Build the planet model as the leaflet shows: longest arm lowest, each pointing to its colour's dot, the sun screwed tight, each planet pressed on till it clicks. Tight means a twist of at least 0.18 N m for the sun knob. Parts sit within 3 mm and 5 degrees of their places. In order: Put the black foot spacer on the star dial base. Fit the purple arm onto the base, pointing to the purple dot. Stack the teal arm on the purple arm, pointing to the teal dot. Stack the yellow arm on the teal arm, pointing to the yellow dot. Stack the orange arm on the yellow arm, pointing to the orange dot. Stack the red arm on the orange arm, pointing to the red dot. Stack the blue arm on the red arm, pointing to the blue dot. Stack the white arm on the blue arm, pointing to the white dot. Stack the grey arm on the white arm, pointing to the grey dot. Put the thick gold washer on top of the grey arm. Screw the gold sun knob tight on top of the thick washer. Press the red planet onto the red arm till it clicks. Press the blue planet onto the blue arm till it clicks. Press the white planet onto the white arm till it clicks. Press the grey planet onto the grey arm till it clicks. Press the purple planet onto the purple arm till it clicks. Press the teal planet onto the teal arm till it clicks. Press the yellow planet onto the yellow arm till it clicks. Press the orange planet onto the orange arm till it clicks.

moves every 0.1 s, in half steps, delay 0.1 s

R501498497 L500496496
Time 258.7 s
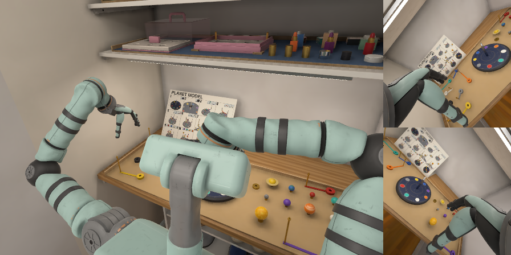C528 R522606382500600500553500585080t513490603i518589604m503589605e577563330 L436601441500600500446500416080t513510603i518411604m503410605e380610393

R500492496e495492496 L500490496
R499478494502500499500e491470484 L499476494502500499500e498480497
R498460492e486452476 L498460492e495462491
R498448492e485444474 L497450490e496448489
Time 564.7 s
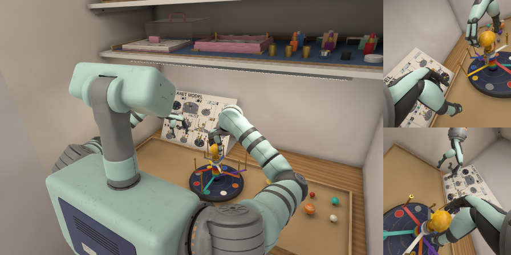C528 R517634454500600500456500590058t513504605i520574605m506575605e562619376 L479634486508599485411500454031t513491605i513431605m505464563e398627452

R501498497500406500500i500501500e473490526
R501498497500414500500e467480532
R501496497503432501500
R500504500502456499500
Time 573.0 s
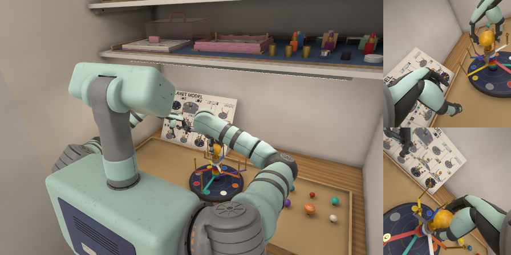C528 R517636454500600501558500582036t513514605i520563605m505563605e557609383 L479634486508599485411500454031t513491605i513431605m505464563e398627452

R500500496500524500500
R500500496500524500500
R501502497500524500500t501517497i498490499m501491498
R501500497500524500500
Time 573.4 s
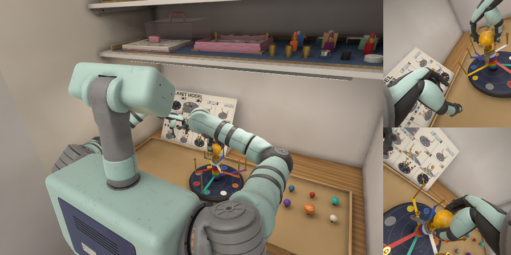C528 R517636454500600500572500570036t514514605i520563605m505563605e554605385 L479634486508599485411500454031t513491605i513431605m505464563e398627452

R500500496500524500500
R501500497500522500500
R501500497500522500500
R500500496500524500500
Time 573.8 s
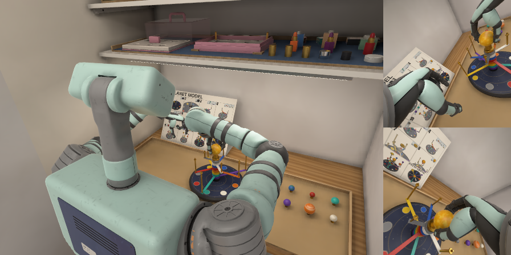C528 R517636454500600501583500556036t513514605i520563605m506563605e551601388 L479634486508599485411500454031t513491605i513431605m505464563e398627452

R500500496499524498500
R501500497498520501500
R501500497500516500500
R500500496500510500500
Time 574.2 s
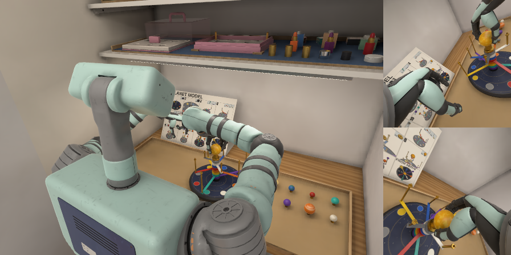C528 R517637454500600500591500541035t513514605i519562605m506562605e548596390 L479634486508599485411500454031t513491605i513431605m505464563e398627452

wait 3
R501496497
hold
hold
R500498496
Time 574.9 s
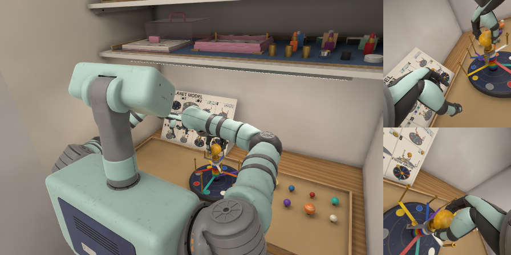C528 R517637454500600500592500539035t513514605i519562605m506562605e547595390 L479634486508599485411500454031t513491605i513431605m505464563e398627452

Rt502514497i499492498m500493498
Rt501506499i500497499m500497499
Rt500499500i500501500m500501500
Rt500499500m500501500
Rt500498500i500502500m500502500
Rt500498500i500502500m500502500
Rt500496500i500505500m500505500
Rt500491500i500510500m500510500
Rt500493500
